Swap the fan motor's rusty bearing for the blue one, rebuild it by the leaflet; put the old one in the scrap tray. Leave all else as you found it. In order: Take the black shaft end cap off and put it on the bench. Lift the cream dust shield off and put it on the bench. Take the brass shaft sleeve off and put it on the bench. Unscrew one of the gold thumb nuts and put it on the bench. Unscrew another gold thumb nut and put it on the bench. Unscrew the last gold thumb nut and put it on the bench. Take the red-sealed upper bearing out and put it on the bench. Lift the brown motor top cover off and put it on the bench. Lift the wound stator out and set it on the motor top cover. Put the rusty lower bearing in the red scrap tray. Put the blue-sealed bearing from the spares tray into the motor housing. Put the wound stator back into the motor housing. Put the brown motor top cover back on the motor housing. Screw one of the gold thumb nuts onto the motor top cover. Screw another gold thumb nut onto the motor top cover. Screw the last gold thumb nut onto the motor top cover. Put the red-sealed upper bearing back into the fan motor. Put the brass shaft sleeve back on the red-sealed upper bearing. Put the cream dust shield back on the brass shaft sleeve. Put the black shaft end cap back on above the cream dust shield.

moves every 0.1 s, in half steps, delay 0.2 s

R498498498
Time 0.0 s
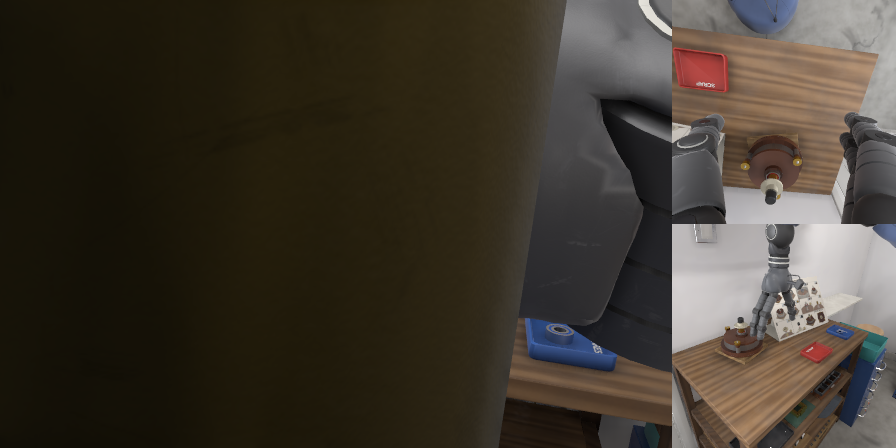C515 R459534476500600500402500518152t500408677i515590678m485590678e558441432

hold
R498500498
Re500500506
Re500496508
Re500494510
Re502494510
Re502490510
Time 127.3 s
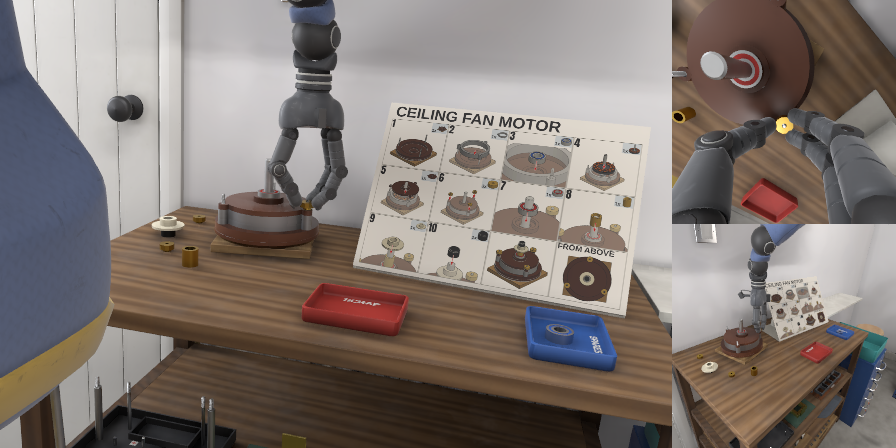C515 R491562517500600500596500526015t500478676i515515678m485515678e530408436

R496496498502604499500i500507500m500508500
R498496497502602499500t500501500i500502500m500503500
R498498497500602500500t500503500
R497498499500602500500e524542505
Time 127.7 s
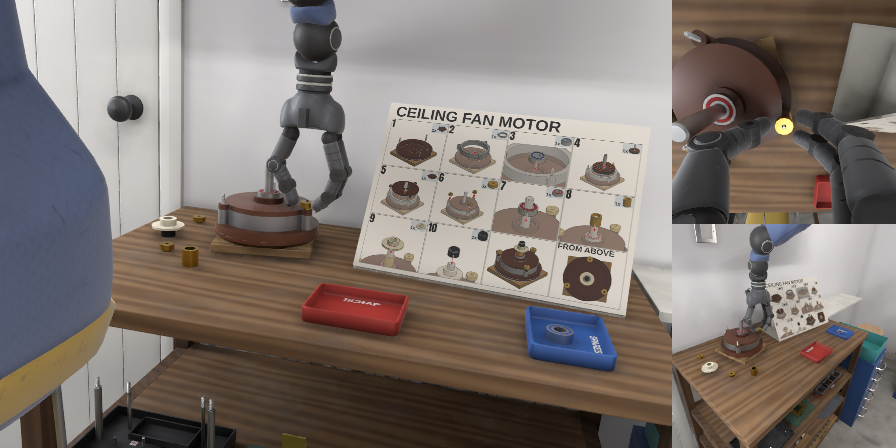C515 R491562517500600500591500460031t500471676i515525678m485524678e537415435

R497498499500602500500
R496496500500600500500
R497498499500598500500
R497498499500598500500e515538505
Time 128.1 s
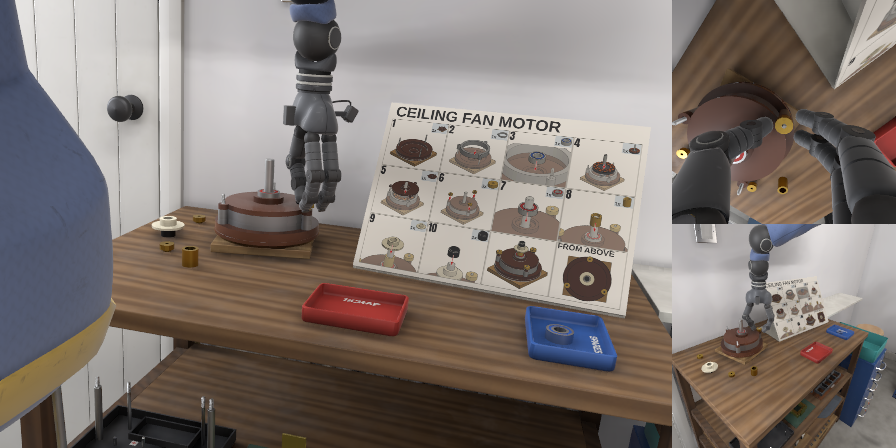C515 R491562517500600500536501407028t500474676i515525678m485525678e544423435

R496498498500598500500
R496498498500596500500
R499500498499598498500e512538504
R497498499499596498500
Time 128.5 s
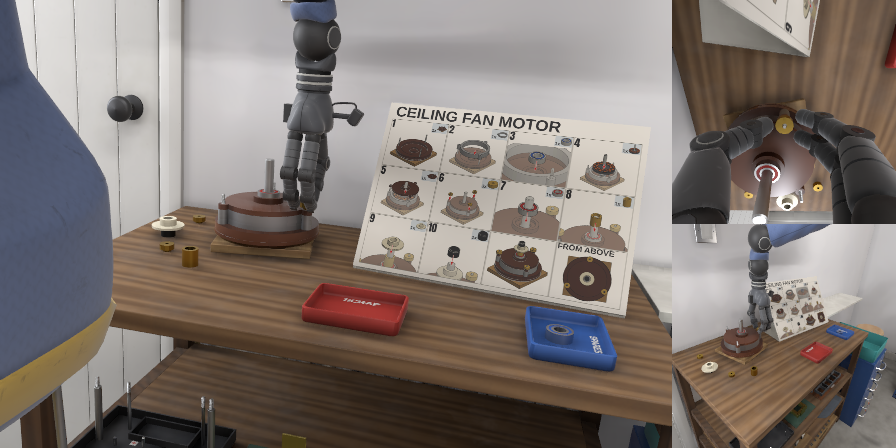C515 R491562517500600501454500411028t500474676i515525678m485525678e550434435

R497496499500596500500
R497498499500598500500e511536503
R499498498500598500500
R497496499500598500500e508532502
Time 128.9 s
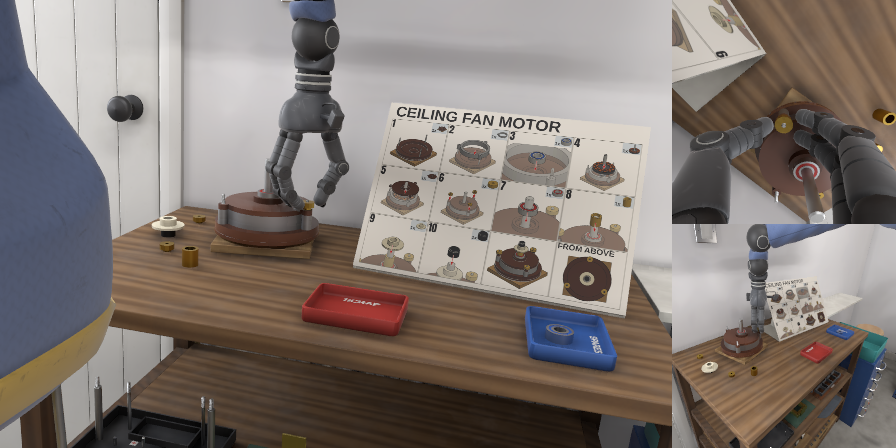C515 R491562517500600501409500458028t500474676i515525678m485525678e553439435

R496498498500598500500
R496498498500598500500e505532504
R497500499500598500500
R499498498500596500500
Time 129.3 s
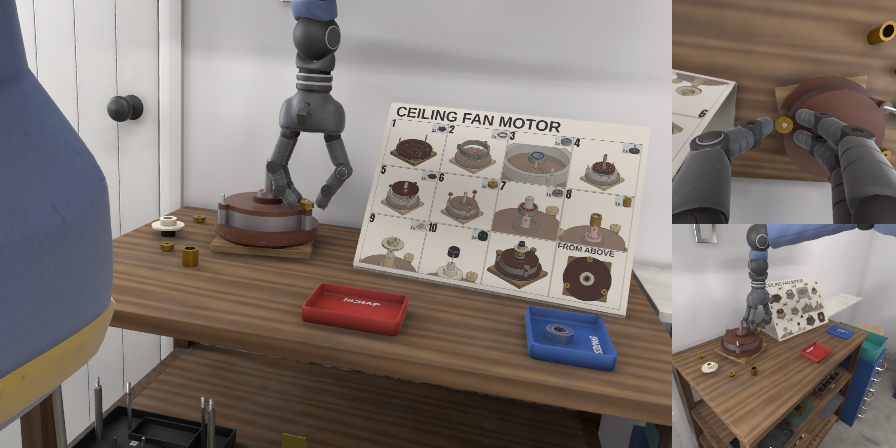C515 R491562517500600500408500540028t500474676i515525678m485525678e555447435

R499498498500596500500t500504500i500496500m500496500e504530502
R497496499500596500500t500505500i500495500m500495500
R497496499500594500500i500495500e500526504
R497498499500594500500t500499500i500495500m500495500
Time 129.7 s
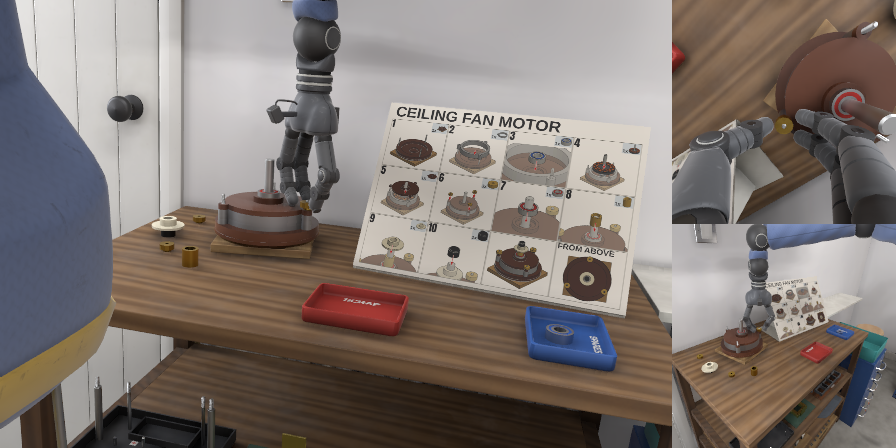C515 R491562517500600500452500588027t500475676i515524678m485524678e557451435

R497498499502592499500t500499500i500495500m500495500
R496500498500580500500i500495500m500495500e499522503
R495498499500546500500i500495500m500495500
Ri500495500m500495500
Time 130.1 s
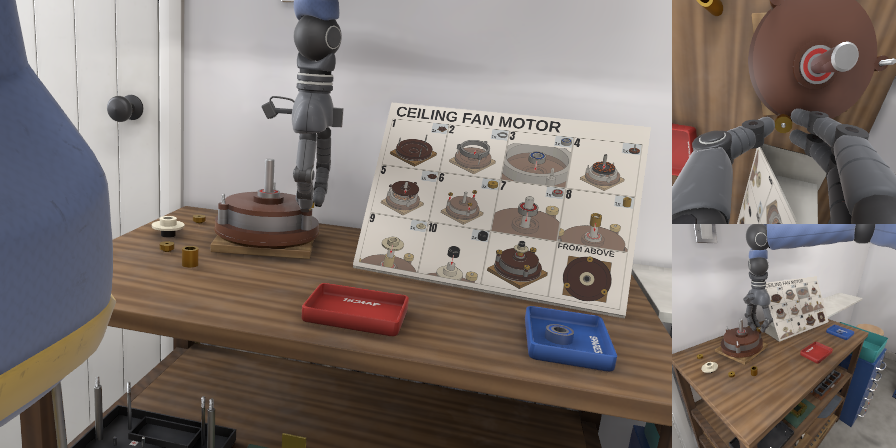C515 R491562517500600500529500596019t500476677i515517678m485517678e558457435

Ri500495500m500499500
R499498498500500500500t500501500i500499500
R498498497500488500500t500505498i500497498m500496498
R498496497500452500500t500508497i500494497m500493497
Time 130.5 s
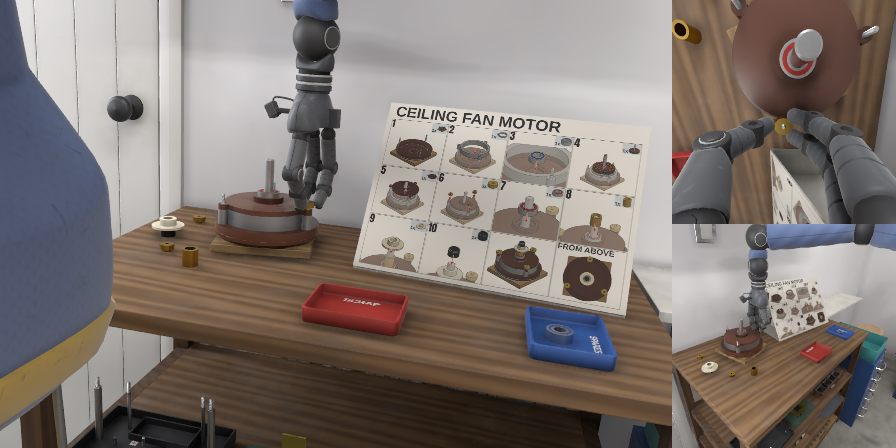C515 R491562517500600500541500591015t500476677i515513679m485515679e558457435

R499496498500420500500t500508497i500493497e493486504
R497496499500408500500t500508498i500492497m500493498
R496496498500406500500t500509497i500491497m500493498e492478502
R498496497500406500500t500511496i500491496m500493497
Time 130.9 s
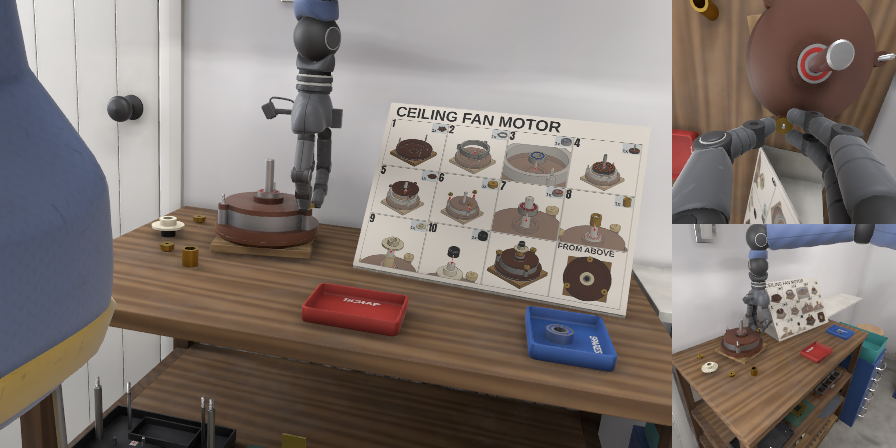C515 R491562517500600500500500600012t500478676i515513678m485513677e557454435

R497496499502404499500m500492497
R497496499500402500500e490478503
R499496498500402500500
R499496498500402500500e489472502
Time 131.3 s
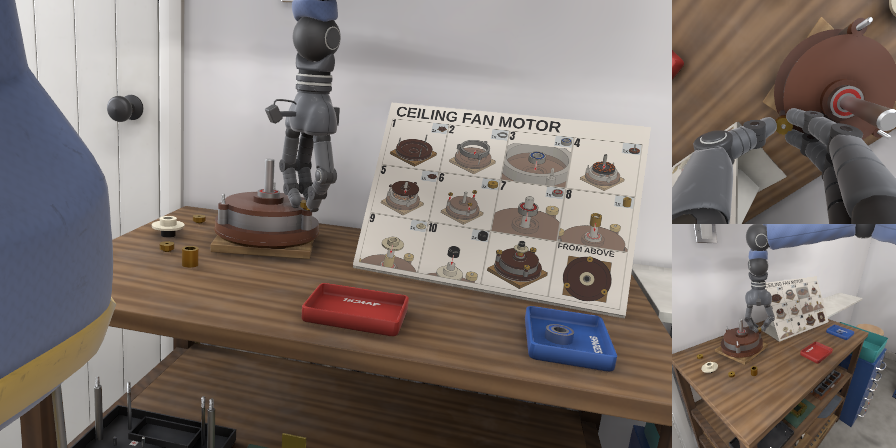C515 R491562517500600500440500580011t500479676i515512678m485513678e556451435

R497496499500404500500
R497496499502404499500
R497496499500402500500
R497496499500400500500e484474505
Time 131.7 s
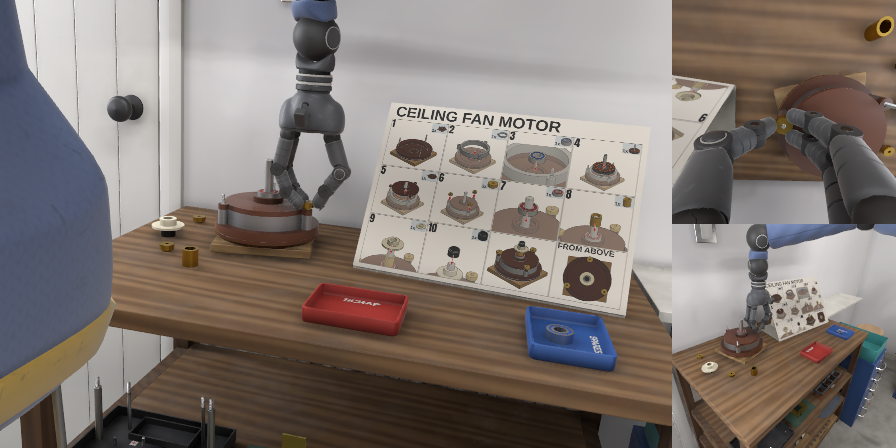C515 R491562517500600500400500509011t500479676i515512678m485513678e554443435

R497496499500402500500
R497496499500404500500e485470502
R497496499500402500500
R497496499502400499500
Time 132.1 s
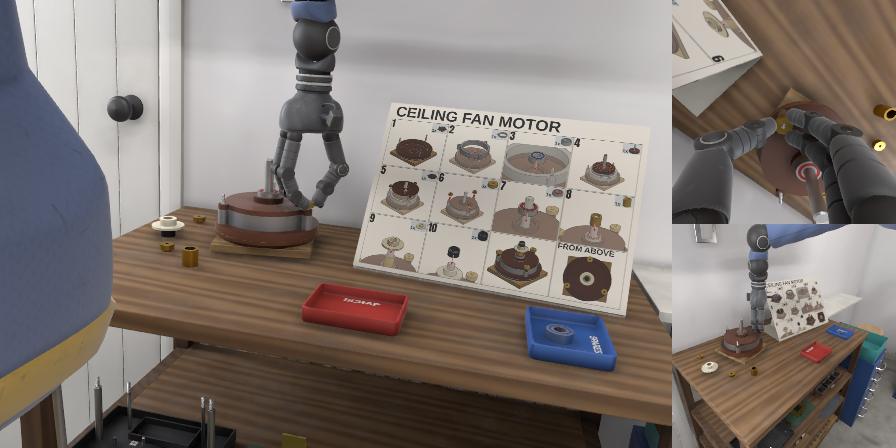C515 R491562517500600500421500438011t500479676i515512678m485513678e551436435

R497496499502402499500e480470502
R497496499500402500500
R497496499500402500500
R497496499500402500500e476468503
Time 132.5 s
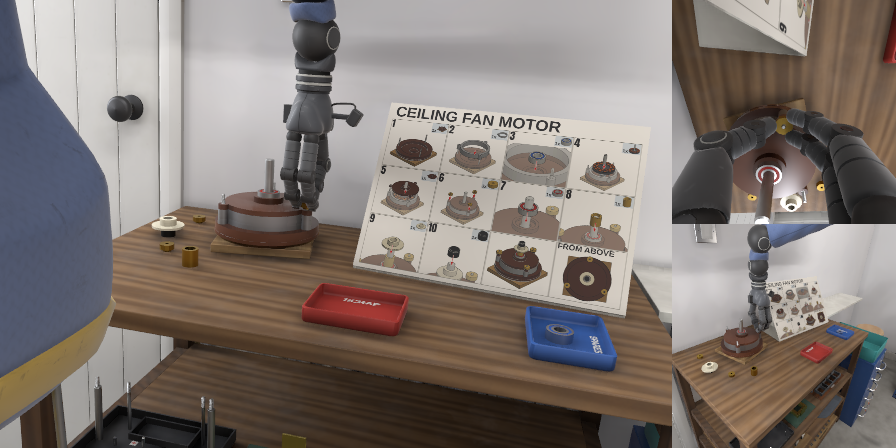C515 R491562517500600500485500401011t500479676i515513678m485513678e547428435

R497496499500400500500
R497496499500400500500
R497498499500398500500e470468504
R497496499500398500500
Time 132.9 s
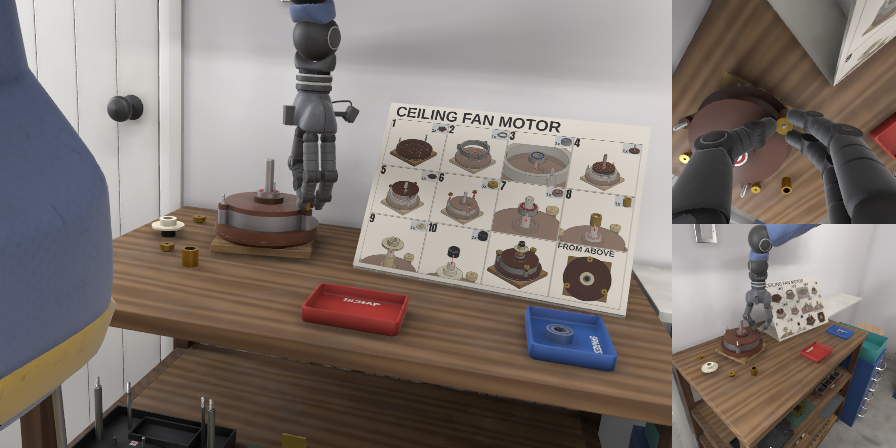C515 R491562517500600500549500413011t500479676i515513678m485513678e543422435

R497496499500398500500
R497498499500396500500t500508497m500493497
R497498499500398500500t500504499i500496499m500497499e463470504
R497496499500400500500t500499500i500501500m500501500
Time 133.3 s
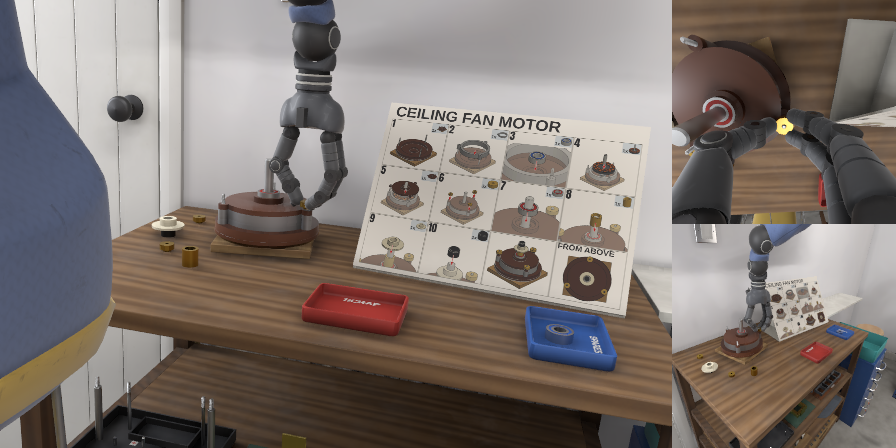C515 R491562517500600499599500483011t500479676i515513678m485513678e534412436

Rt500498500i500502500m500502500e490496503
R497498499501528502500t500497500i500503500m500503500
R499498498501586502500t500496500i500503500m500503500
R499498498500602500500t500495500i500510500m500509500
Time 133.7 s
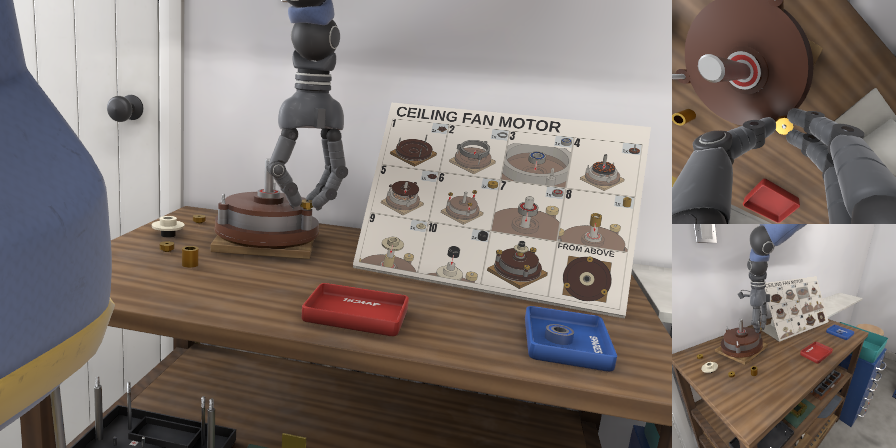C515 R491562517500600500594500533015t500477676i515515678m485515678e532410436

R496498498499602498500t500498500m500509500
R496498498499602498500t500500501i500506500m500506500
R497496499502602499500e527540502
R499498498502602499500
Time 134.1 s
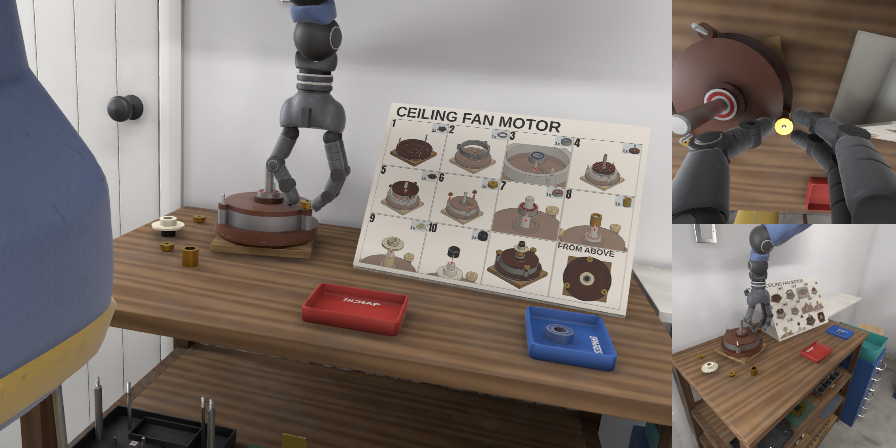C515 R491562517500600499591500459028t500473676i515523678m485524678e540419435

R499498498500600500500
R499500498500598500500e517542506
R497498499500598500500
R496498498500596500500
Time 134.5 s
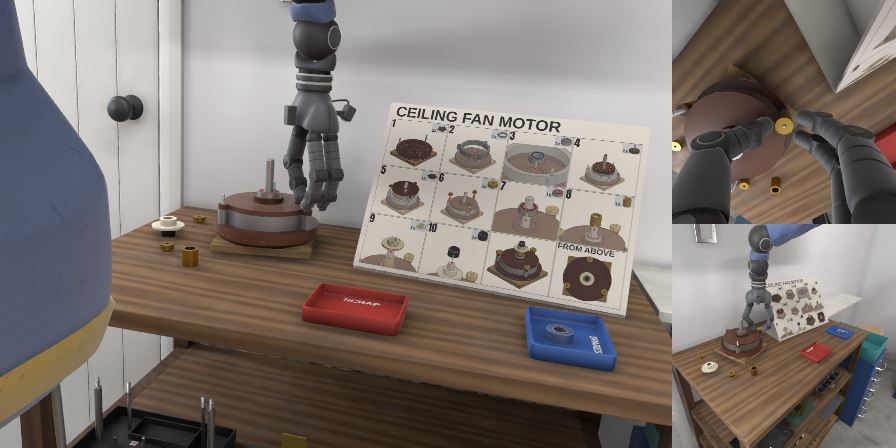C515 R491562517500600500536500407028t500474677i515524678m485524678e546427435

R496498498500596500500e514538503
R499498498499598498500
R497496499500598500500
R496498498500596500500e510538506
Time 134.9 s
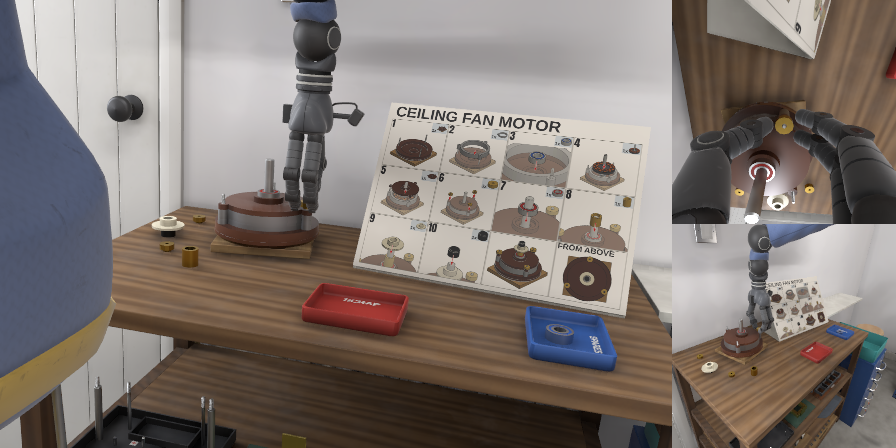C515 R491562517500600500472500404028t500474677i515524678m485524678e550432435

R497498499500596500500
R497498499500598500500e508536505
R499498498500598500500
R496496498500598500500e507532503
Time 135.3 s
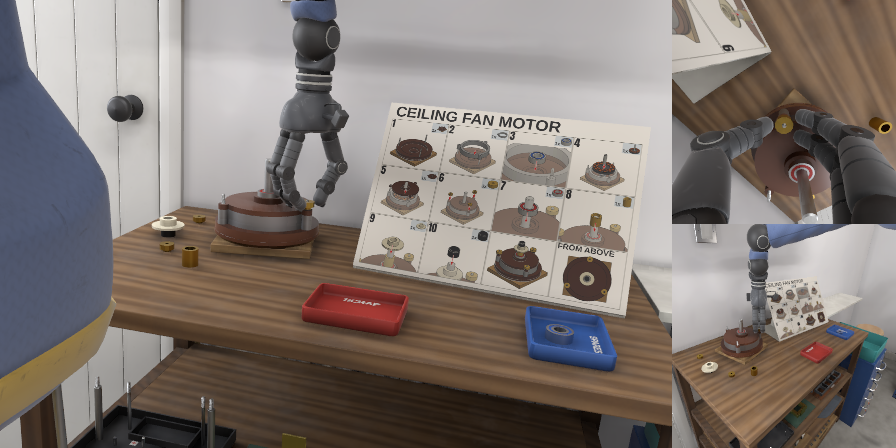C515 R491562517500600501414500449028t500474677i515524678m485524678e553440435

R496498498500598500500
R497498499500596500500
R499498498500598500500e505526501
R497496499500596500500
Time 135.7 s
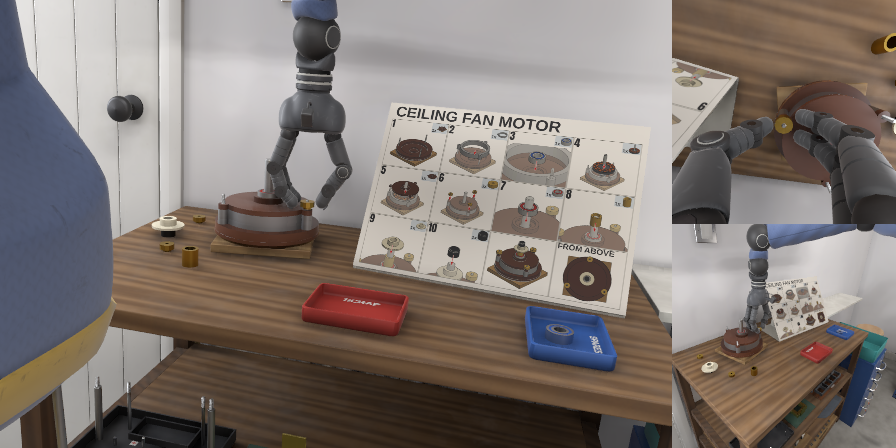C515 R491562517500600501402500522028t500474677i515524678m485524678e555446435

R496498498500594500500
R499498498500594500500t500506500i500495500m500495500
R499498498500594500500e500528504
R497498499500594500500t500506500i500495500m500495500
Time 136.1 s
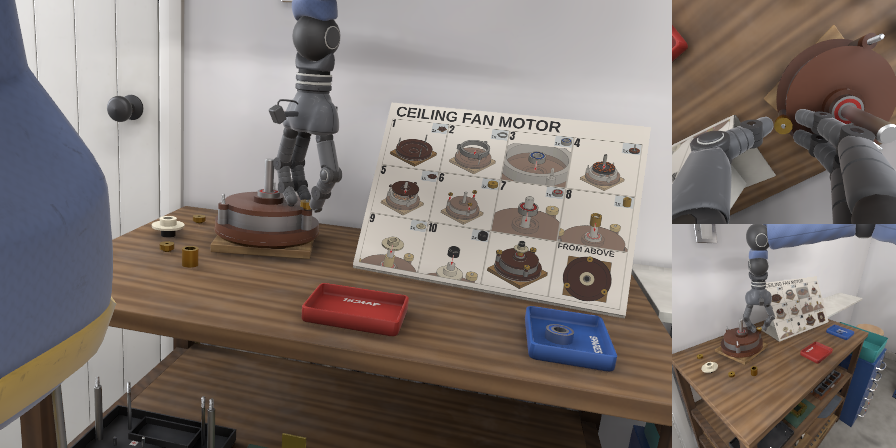C515 R491562517500600501450500587027t500474677i515524678m485524678e557454435

R496496498500592500500t500500499i500495500m500495500e501520502
R496498498500592500500i500495500m500495500
R496498500500568500500t500500499i500495500m500495500
R496498500500530500500i500494500m500495500
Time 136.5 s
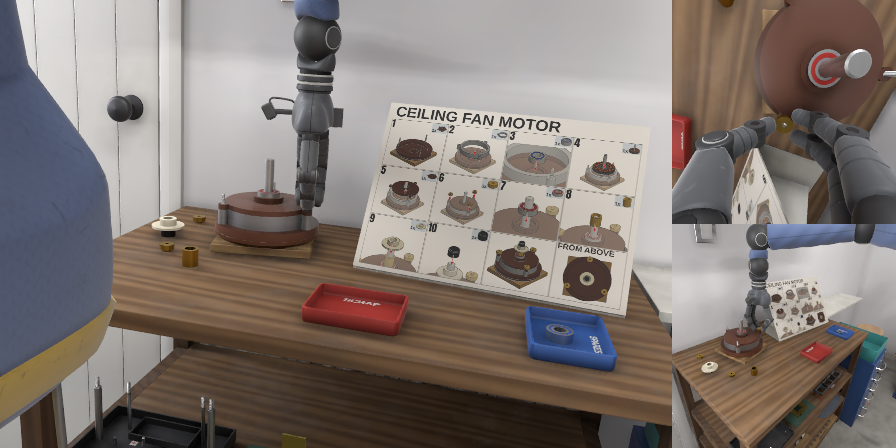C515 R491562517500600500520500598018t500477677i515518678m485518678e558458435

Ri500499500m500495500
Ri500499500m500499500
Rt500505498i500496498m500496498
Rt500509497i500493497m500494497
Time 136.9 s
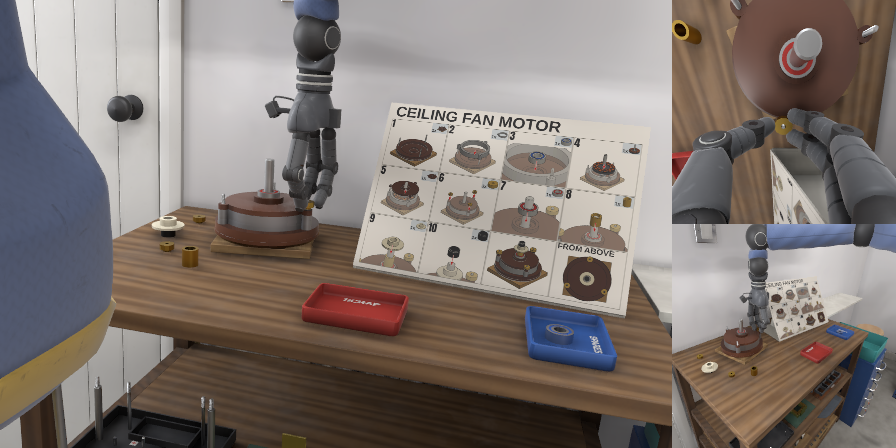C515 R491562517500600500541500591015t500477677i515514679m485514679e558459435

R497498499500492500500e493490504
R496496498500460500500e491456501
R498496497500428500500m500494498
R498496497500412500500t500509497i500493497m500493497e490474503
R499496498500406500500t500509497i500492497m500492497
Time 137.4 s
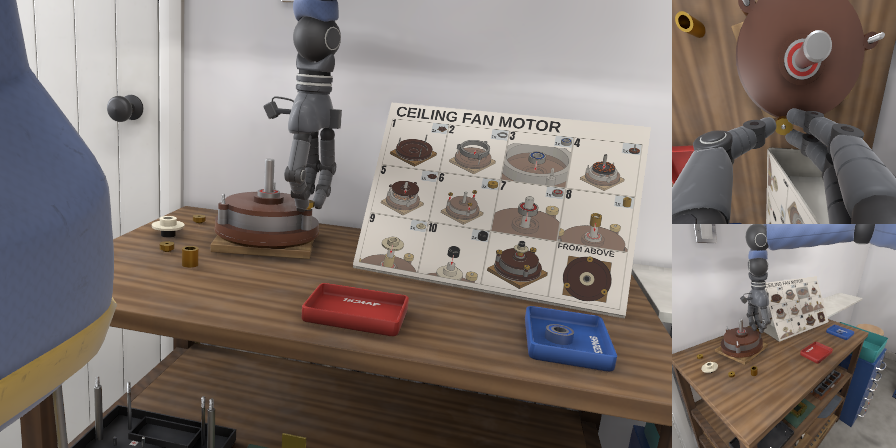C515 R491562517500600500529500596012t500478676i515513678m485513678e557454435

R499496498500404500500t500510496m500491496e490478503
R497496499500402500500i500491497
R497496499502402499500e491474501
R497496499500404500500m500492497
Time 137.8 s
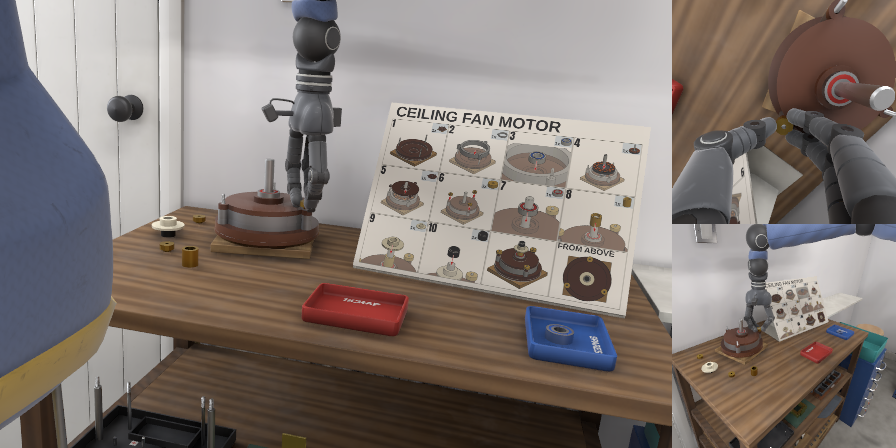C515 R491562517500600500459500591012t500479676i515513678m485513678e556448435

R497496499500404500500
R497496499500402500500e488476503
R499496498500400500500
R499496498500404500500e485470502
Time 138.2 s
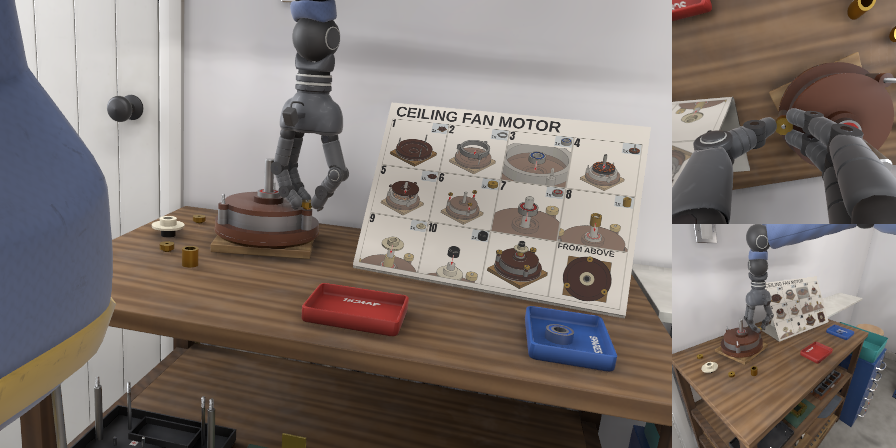C515 R491562517500600500405500531012t500479676i515513678m485513677e553440435

R497496499500410500500e489480502
R497496499502414499500
R497496499502412499500
R497496499500408500500
